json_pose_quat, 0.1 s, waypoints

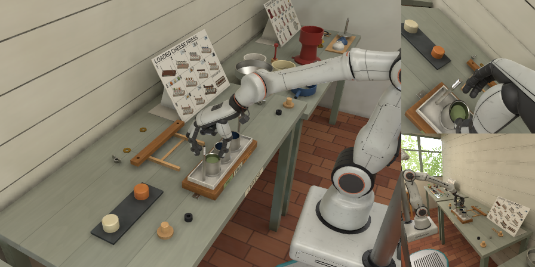R 516 30 962, 2 1 -100, 99 15 2, 60, tips 21 26 176, 34 107 178, 9 107 177, -14 57 91, -31 56 82. Camera 95 1032 1772, 34 -75 -56, -91 -41 0
{"arm": {"position": [0.516, 0.030, 0.962], "rotation": [0.005, 0.653, 0.757, 0.009], "gripper": 0.060, "thumb": [0.021, 0.026, 0.176], "index": [0.034, 0.107, 0.178], "middle": [0.009, 0.107, 0.177], "ring": [-0.014, 0.057, 0.091], "little": [-0.031, 0.056, 0.082]}}

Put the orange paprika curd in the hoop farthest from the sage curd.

{"arm": {"position": [0.553, 0.046, 0.964], "rotation": [0.004, 0.656, 0.754, 0.009], "middle": [0.009, 0.106, 0.177], "ring": [-0.014, 0.057, 0.093], "little": [-0.030, 0.056, 0.084]}}
